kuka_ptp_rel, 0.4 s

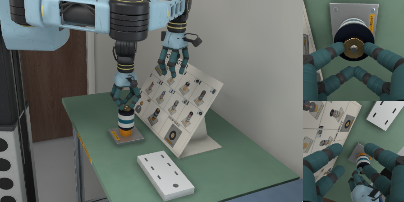R joints 89 31 -89 96 -91 91 16, 479 -91 300, 0 0 -100, -66 -76 0, 28, tips 19 -22 131, 19 22 131, -19 22 131, -19 -21 131. L joints 84 14 -116 109 -105 67 -60, 323 -1 131, 0 0 -100, -94 -35 0, 22, tips 19 19 130, 19 -19 131, -19 -5 125, -19 6 125. Torso joints 853. Base. Camera 307 -1137 677, 9 90 -42, 100 -8 5

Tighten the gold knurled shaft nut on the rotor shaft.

R: PTP_REL {A1 0.01, A2 0.02, A3 0.00, A4 0.07, A5 0.00, A6 0.00, A7 0.05}
R: GRIP(28.0)
L: PTP_REL {A1 1.14, A2 -0.45, A3 -0.94, A4 -0.76, A5 1.21, A6 -1.16, A7 -17.29}
L: GRIP(7.0)
